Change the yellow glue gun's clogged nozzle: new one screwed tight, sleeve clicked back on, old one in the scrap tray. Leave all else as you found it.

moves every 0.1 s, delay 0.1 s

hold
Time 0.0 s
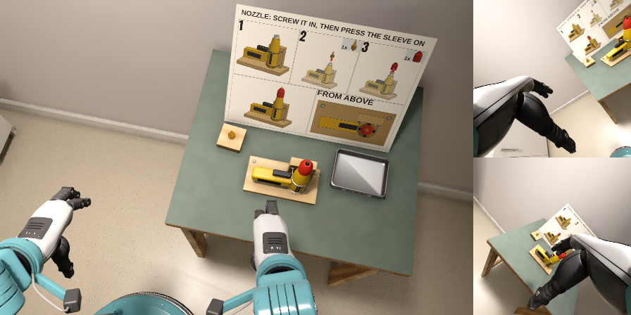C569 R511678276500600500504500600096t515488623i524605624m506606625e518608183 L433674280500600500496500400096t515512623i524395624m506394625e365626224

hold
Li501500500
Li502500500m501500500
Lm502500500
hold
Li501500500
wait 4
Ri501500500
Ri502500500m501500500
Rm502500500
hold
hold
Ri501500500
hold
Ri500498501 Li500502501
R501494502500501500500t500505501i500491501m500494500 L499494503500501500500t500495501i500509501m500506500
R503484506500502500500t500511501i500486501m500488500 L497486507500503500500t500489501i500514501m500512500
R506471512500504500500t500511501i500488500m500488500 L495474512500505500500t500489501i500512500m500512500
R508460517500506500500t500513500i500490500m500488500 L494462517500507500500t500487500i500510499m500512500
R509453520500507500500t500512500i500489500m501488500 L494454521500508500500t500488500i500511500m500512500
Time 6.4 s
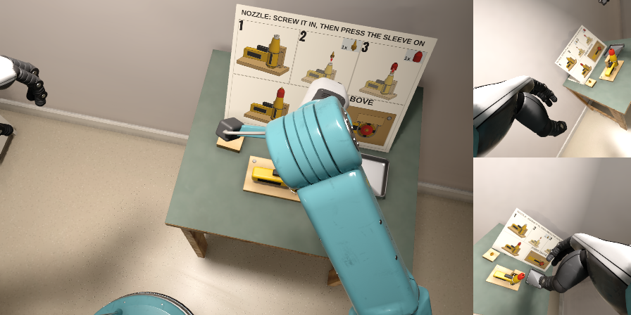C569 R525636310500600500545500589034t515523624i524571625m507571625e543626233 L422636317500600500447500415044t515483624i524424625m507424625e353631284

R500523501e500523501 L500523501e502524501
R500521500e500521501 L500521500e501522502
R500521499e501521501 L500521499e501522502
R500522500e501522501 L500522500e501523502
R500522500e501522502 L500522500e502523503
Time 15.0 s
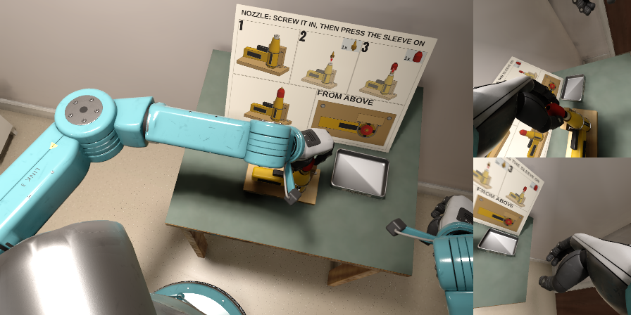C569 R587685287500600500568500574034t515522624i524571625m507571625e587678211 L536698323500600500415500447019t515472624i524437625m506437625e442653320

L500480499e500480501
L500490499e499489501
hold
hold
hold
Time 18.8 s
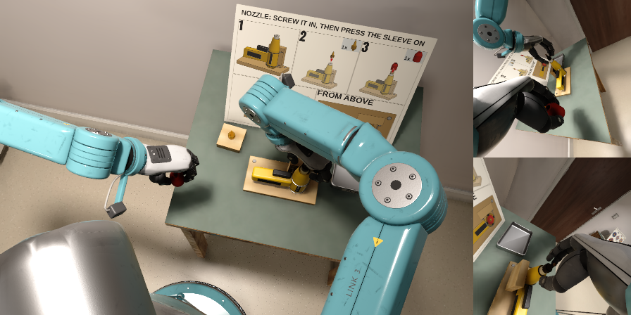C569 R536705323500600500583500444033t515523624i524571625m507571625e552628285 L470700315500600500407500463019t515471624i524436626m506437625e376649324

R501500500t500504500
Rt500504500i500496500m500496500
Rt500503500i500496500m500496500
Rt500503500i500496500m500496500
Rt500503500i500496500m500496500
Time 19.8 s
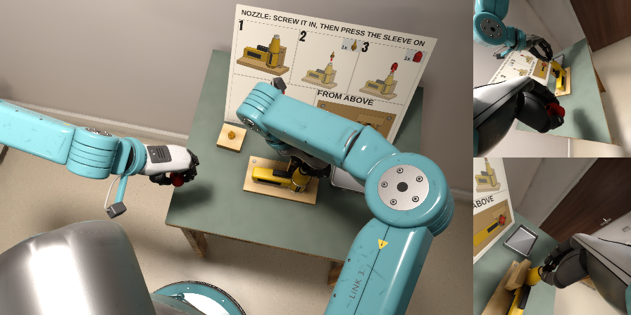C569 R536705322500600500593500463013t516532624i524560626m506560625e554626284 L470700315500600500407500463019t515471624i524436626m506437625e376649324

R501500500500481500500t500508497i499496498m500496498
R500500499500487500500t501516495i498493497m500491497
R500500499500491500500t501511497i499496498m500495498e501494498
R500500500500493500500t500513496i499495498m499495498
R500500500500493500500t500515495i499493498m499494497
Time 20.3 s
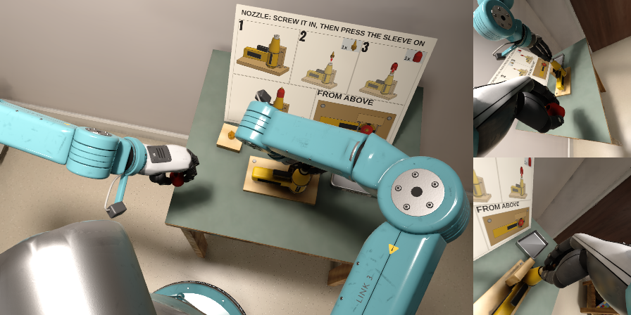C569 R536705323500600500600500491010t517533624i523559625m506559625e556623281 L470700315500600500407500463019t515471624i524436626m506437625e376649324

R501500500500493501500t500516495m500493497
R501500500500493500500i499492497
R501500500500493500500t500518494i499492497m500492497
R501500500500493500500t500520492i498491496
R501500500500493500500i498490497m499491496
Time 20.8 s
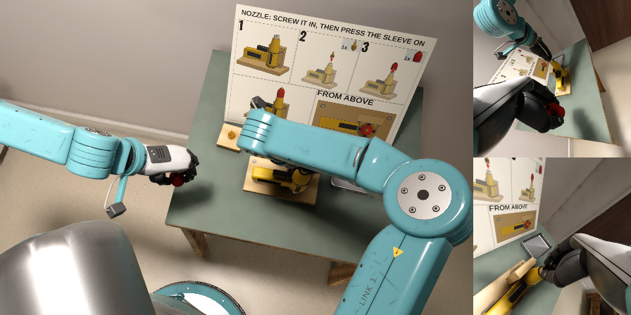C569 R536705322500600500600500502009t518534624i524558625m506558624e558622280 L470700315500600500407500463019t515471624i524436626m506437625e376649324

R501500500500492500500t499523491
R501500500500492500500i498489496m500490496
R501500500500492500500
R501500500500491500500
R500500501500490500500t497523490m500491495
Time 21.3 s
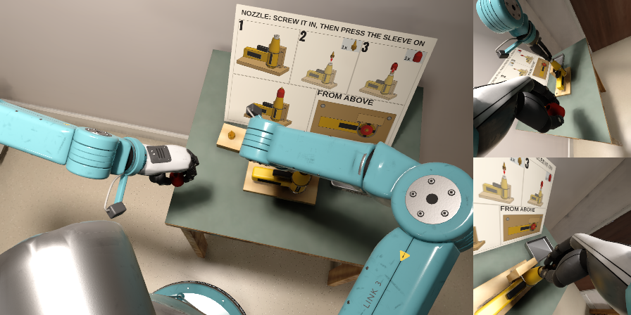C569 R536705322500600500599500516008t519534624i524558625m506557625e560621279 L470700314500600500407500463019t515471624i524436626m506437625e376649324

R500500501500490500500
R500500501501489501500
R501500501501488501500t494523491m500492496
R501499501500487500500
R501499502500486500500 L500500501
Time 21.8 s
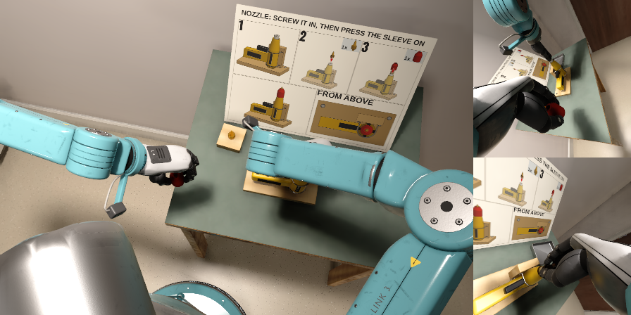C569 R536705322500600500594500535008t521535624i524559625m506556624e563620276 L470700314500600500407500463019t515471624i524436626m506437625e376649324

R501500502500483500500t491522490i498488495m500493496e513504491
R501500502501482500500
R500499502501488500500
Rt490523491i498489496
hold
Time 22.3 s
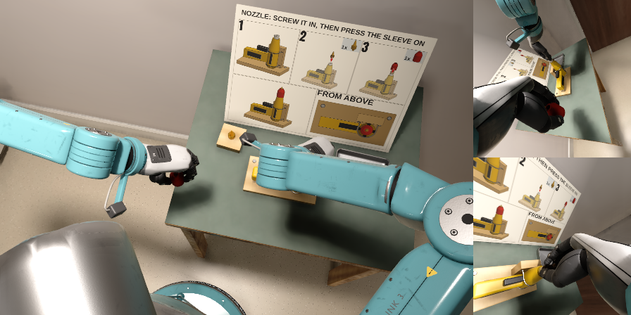C569 R536705322501600500583500556008t519534624i524558625m506557624e568621273 L470700315500600500407500463019t515471624i524436626m506437625e376649324

hold
R501500500
R502500500500487501500t498521492i499493498
R502500499499464501500t499519493i499495498m499491496e530508473
R502500499500446501500t501518493e544516457
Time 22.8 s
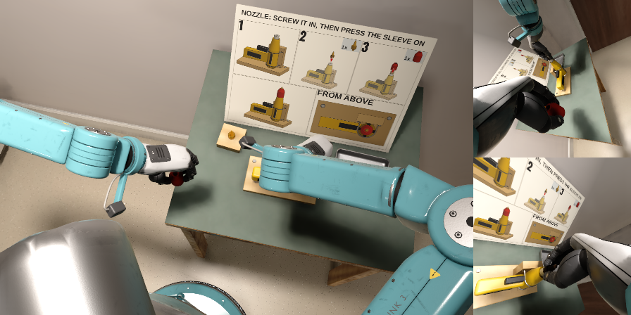C569 R536705323500600500568501573009t511534624i524556624m506559625e573622268 L470700315500600500407500463019t515471624i524436626m506437625e376649324

R502500499500440500500t501517494i499496498
R502500500501442500500t501516495
R502500500500449500500t501515495m500492497
R501500500500454500500
R501500501500461501500i498495499
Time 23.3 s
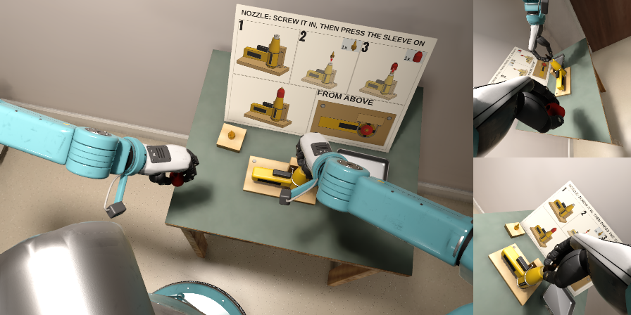C569 R536705322500600499487501599009t512534624i525557624m506559625e585625252 L470700315500600500407500463019t515471624i524436626m506437625e376649324

R501500501501468501500t501514495 Lt501482495i498512496m500510496
R501500502501474501500e500501500
R501500502500475500500e506518498
R501500502500474500500
R501501501500469500500
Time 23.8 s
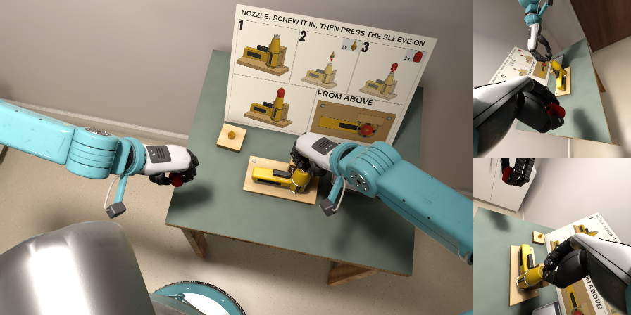C569 R536705323501600499434501575009t513534624i524558625m506558625e587627250 L470700315500600500407500463019t515472624i524437625m507438625e376649324

R500501501500464501500t501515495m500493497
R500501501500461501500
R500501501500454500500e488520526
R500500501500445500500
R500500501500440500500e470513546
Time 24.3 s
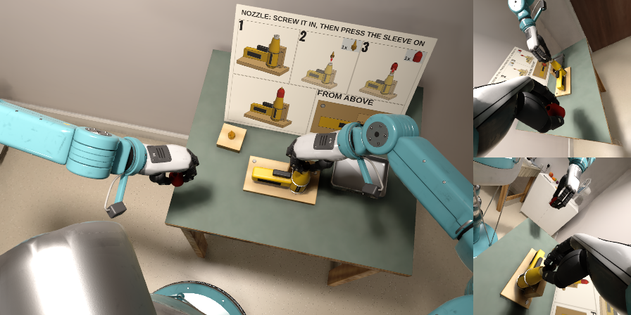C569 R536704323501600500402501519009t514534624i524558625m506559625e586637255 L470700315500600500407500463019t515472624i524437625m507438625e376649324

R500501501499438501500t502514495i499494497
R499501501499438500500e457505546
R499500501500438500500
R499500500500439500500
R499500500500439499500e463497526
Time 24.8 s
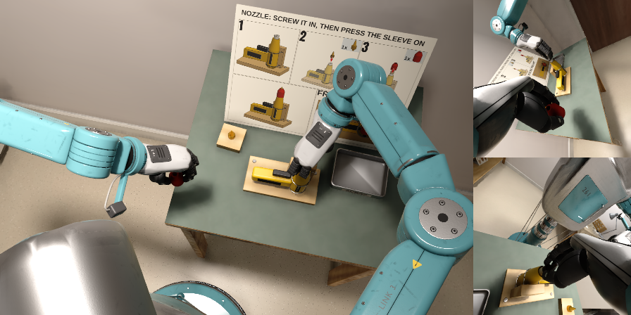C569 R536704323500600501438500422009t515534623i524559625m506559625e567642277 L470700315500600500407500463019t515472624i524437625m507438625e376649324

R499500500500438499500
R499500500500440499500e478491513
R500500500499459499500
R500500500499482499500
hold
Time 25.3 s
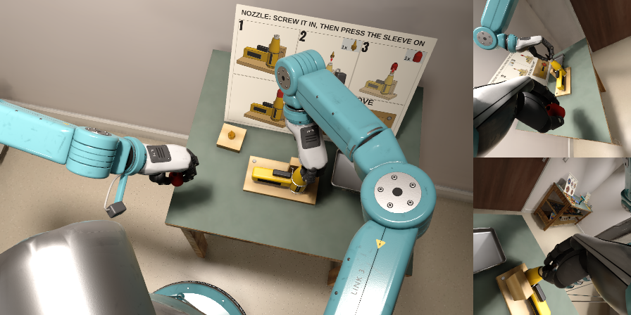C569 R536704323500600500523500403009t515534623i524558625m506558625e554639285 L470700315500600500407500463019t515472624i524437625m507438625e376649324

Lt502480494i498510497m499508496
hold
Rt501509498i499496499m500495498
R500500500500501500500t500501500i500499500m500499500
R500500500500503500500t500499500i500501500m500501500
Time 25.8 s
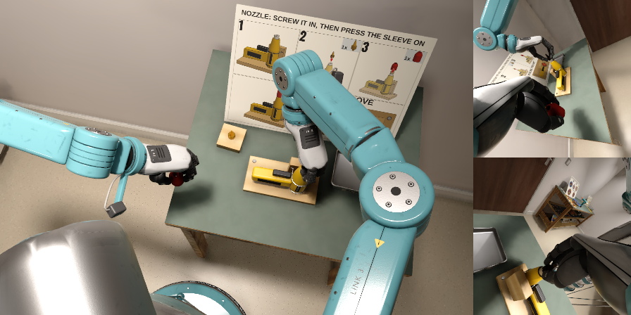C569 R536704323500600500524500403010t515533624i525559625m506559625e554639285 L470700315500600500407500463019t515472624i523437625m506438625e376649324

R500500500500505500500t500499500i500502500m500502500
R500500500500509500500t500498500i500502500m500502500
R500500500500516500500t500498500i500503500m500503500
R500501500500527500500t500496500i500504500m500504500
R500501500501542500500t500497500m500505500e514504493
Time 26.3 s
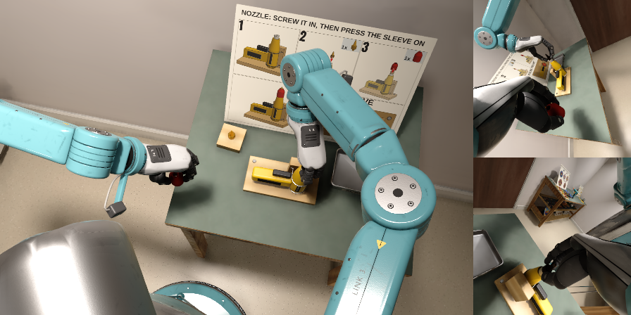C569 R536704323500600500505500400016t515531624i525562625m506562625e555640285 L470700315500600500407500463019t515472624i523437625m506438625e376649324

R501500500501553500500
R501500500500558500500i499502500e531500479
R500500500500559501500t501499500
R500499500500560501500
R500500499500560501500e542496459
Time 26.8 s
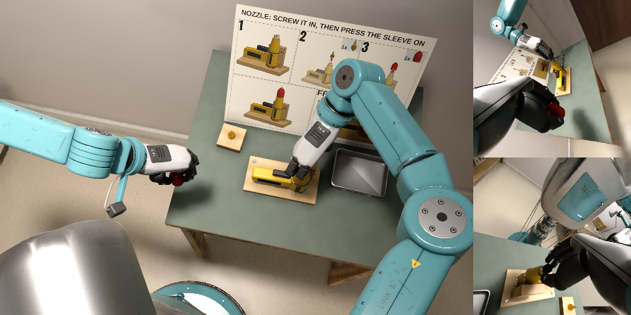C569 R536705323501600500421501438023t515528624i524566625m506566625e567642277 L470700315500600500407500463019t515472624i523437625m506438625e376649324

R500500499501560501500
R499499499501559501500e533488456
R500499499501557501500
R500499500501552501500
R499499500501542501500e509478478
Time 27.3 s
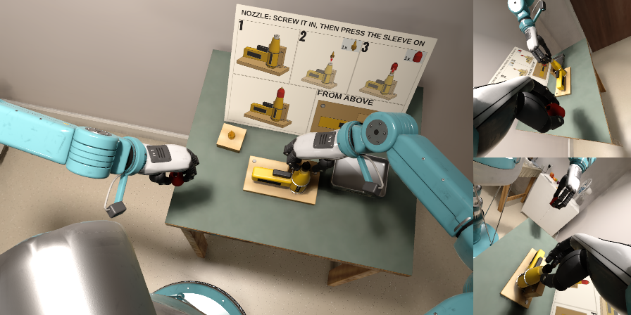C569 R536705323501600499407501537023t515528624i524566625m506566625e585637256 L470700315500600500407500463019t515472624i523437625m506438625e376649324

R499499500501533501500
R499500500500529500500 L500500500
R500501499500528500500
R499500499500527500500e498487498
R499500499500527501500e504506495
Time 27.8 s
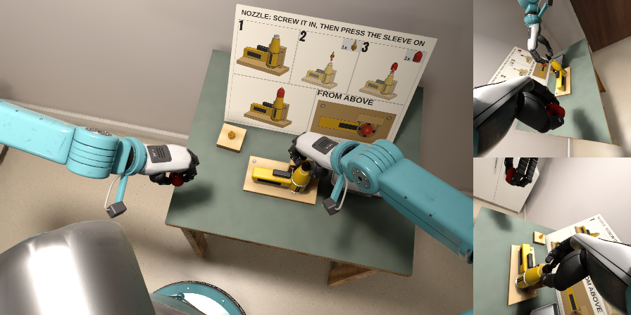C569 R536705323501600500446501584023t515528624i524566625m506566625e586624250 L470700315500600500407500463019t515472624i523437625m506438625e376649324

R500500500500528501500e507520495 Le500501500
R500499501500528500500e506524497
R500500501500535500500e502529505
R501500501500547500500
R501500501501556500500
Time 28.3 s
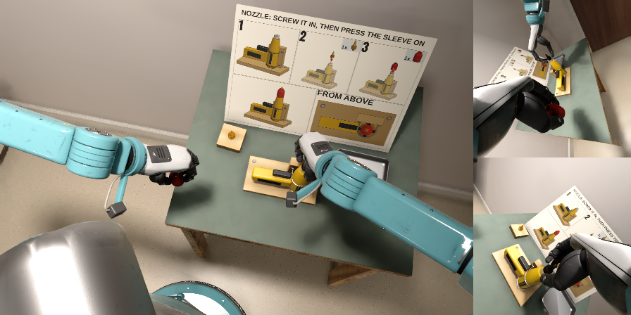C569 R536705322499600499505501600023t515528624i524566625m506566625e588636251 L470700315500600500407500463019t515472624i523437625m506438625e376650324

R500498502501559499500
R499500500500560499500e468504547
R500501500500560499500e465501545
R500501500500560499500e461501542
R499501499499560499500e460491537
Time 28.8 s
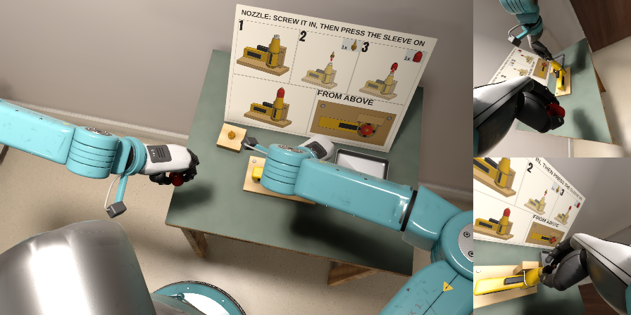C569 R536705323499600501584500554023t515528624i524566625m506566625e576638268 L470700315500600500407500463019t515472624i523437625m506438625e376649324

R498500499498560500500e458480532
R499499500499560500500e460478526
R500498500500552499500e468483518
R500499500500538499500e479489510
R500499500500524500500
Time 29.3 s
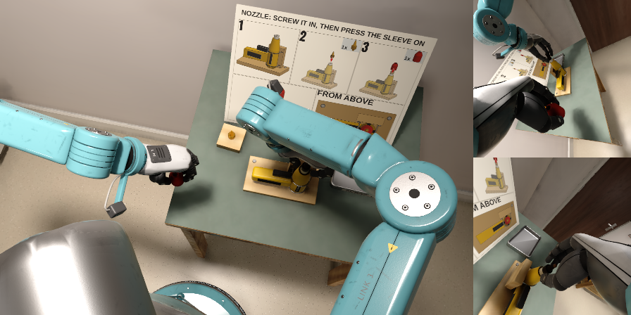C569 R536705323500600500591500459023t515528624i524566625m506566625e557631283 L470700315500600500407500463019t515472624i523437625m506438625e376650324

R500500500500512500500
R500501500500505500500
hold
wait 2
Rt500504501i500497501m500495500
hold
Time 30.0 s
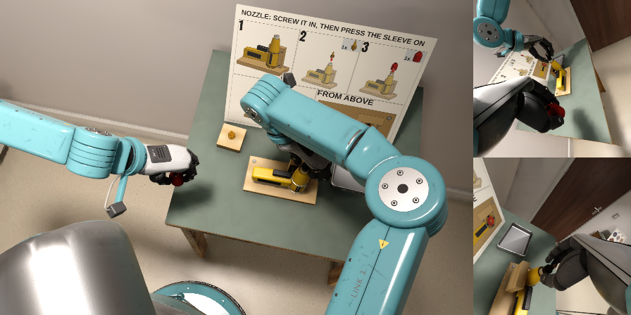C569 R536705323500600501583500444023t515528624i524566625m506566625e554630284 L470700315500600500407500463019t515472624i523437625m506438625e376649324

Rt500504500i500496500m500495500
Rt500506500i500493500m500495500
Rt500506500m500495500
Rt499500500i500494500m500495500
R500500500500487500500t500504499i500497499m500498499
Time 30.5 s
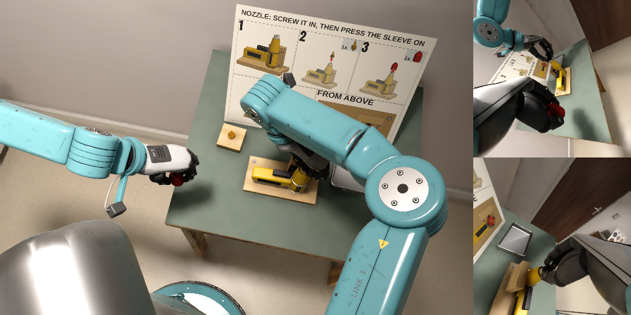C569 R536704323500600501583500444012t515532625i524559626m506559626e554630284 L470700315500600500407500463019t515472624i523437625m506438625e376649324

R500500501500465500500t501511496i499495498m500496497e508487493
R500500501500447500500t501519494i498493497m500493496
R500499500500441500500t501520493i498492497m500492496
R501499500500441500500e526483477
R501499501500441500500t501518494
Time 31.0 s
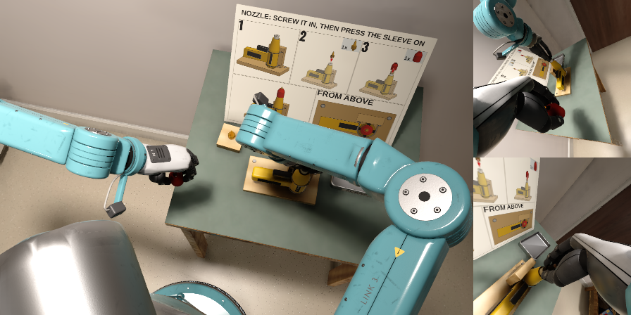C569 R536705323500600500600500505009t516534625i524558626m506559625e560625280 L470700315500600500407500463019t515472624i523437625m506438625e376650324

R500499501500441500500
R500500501500441500500e541504461
R500499501500441501500e545517454
R501499501500441500500
R501499501500445500500
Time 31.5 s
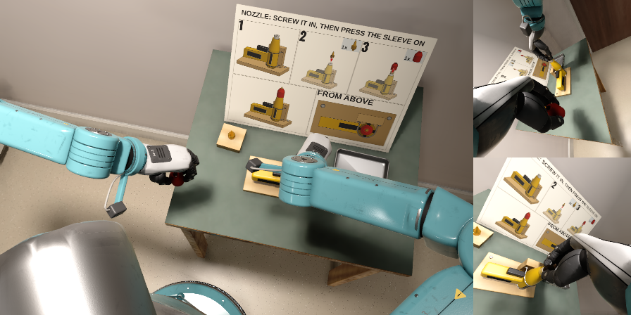C569 R536705323500600499544501590009t515534625i524557625m506559625e579624262 L470700315500600500407500463019t515472624i523437625m506438625e376649324

R501499501500453500500e512493475
R501500501500460501500
R500500501500465501500
R501500501500470501500e497490500
R501500502500473500500e502506500
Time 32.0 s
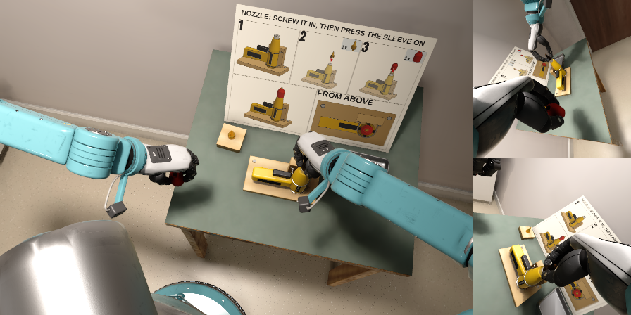C569 R536704322500600499459501591009t516534625i524557625m506559625e585621250 L470700315500600500407500463019t515472624i523437625m506438625e376650324

R501500502500474500500
R501500502500474500500
R500500502500469500500
R500500501500463500500 Li498511496m500507497
R500500501500458501500
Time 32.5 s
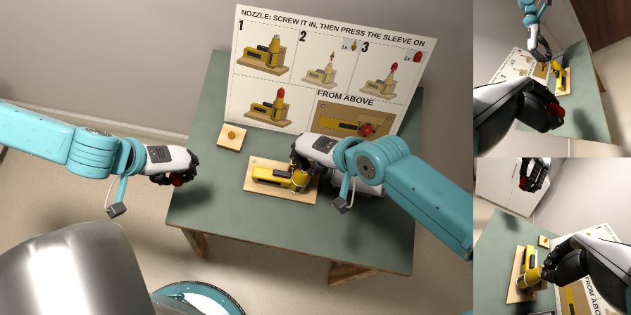C569 R536704323501600500420501560009t517533625i524557625m506558625e587634251 L470700315500600500407500463019t515472624i523437625m506438625e376649324

R500500502500451500500e486519528
R500500502500444500500
R500500502499440500500e468510544
R500500502499440500500
R499500501499440500500
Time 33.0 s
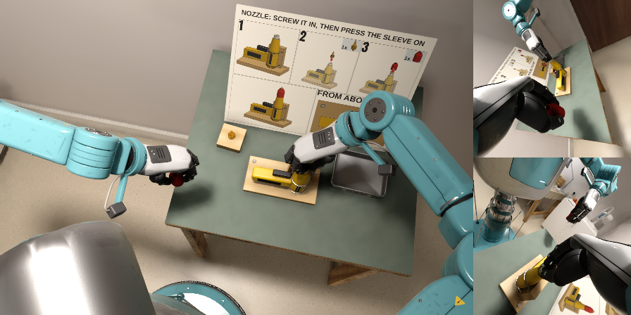C569 R536704323500600500404500471009t517535625i524558626m506559625e575641270 L470700315500600500407500463019t515472624i523437625m507438625e376649324

R499500501500440499500t498517494e457502539
R499499501500439499500
R499499500500439499500
R499500500499440499500e470494519
R499500500499443498500
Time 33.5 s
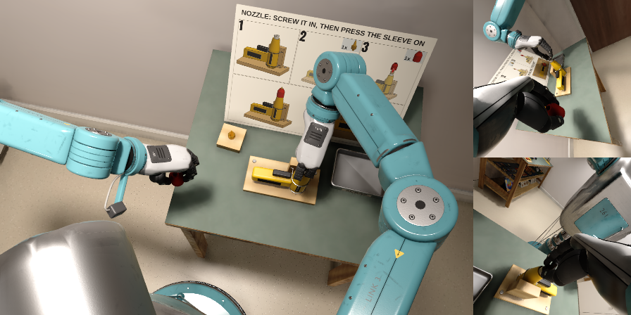C569 R536704323499600501469501405009t517535625i524559626m506559625e560642282 L470700315500600500407500463019t515472624i523437625m507438625e376649324

R499499500499461498500
R499499500499483499500
hold
hold
hold
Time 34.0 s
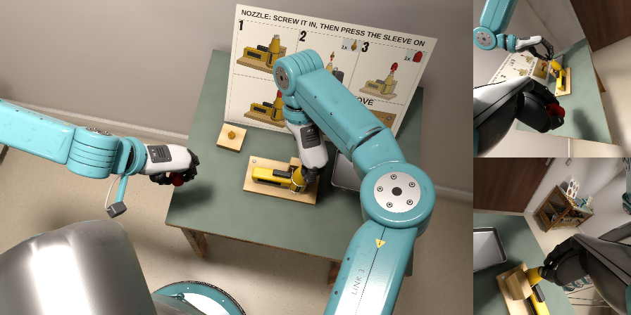C569 R536704323500600500525500403009t517535625i524559626m506559625e554639285 L470700315500600500407500463019t515472624i523437625m507438625e376649324

R500500500500501500500t499509497i499495498m500495498
R500500500500502500500t500501500i500499500m500499500
R500500500500505500500t500499500i500501500m500501500
R500500500500508500500t500499500i500502500m500502500
R500500500500514500500t500498500i500502500m500502500
R500500499500522500500t500498500i500503500m500502500
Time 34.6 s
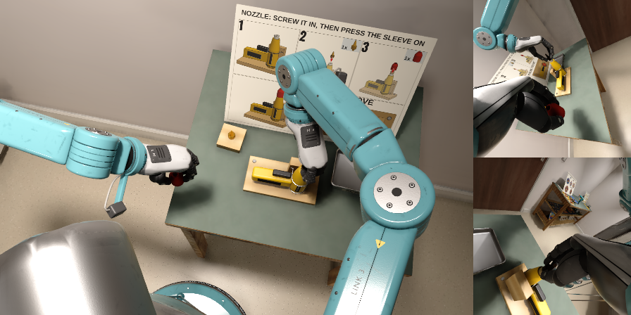C569 R536704323500600500516500401013t517533625i525561626m506561626e555640285 L470700315500600500407500463019t515472624i523437625m507438625e376649324

R501500500500538500500t499494500i499507500m500506500e511503494
R501500500500553500500i499505499m500504499
R501500500500560500500t499497500m500503500e531502480
R501500500500561500500
R500500500500562500500e543499463
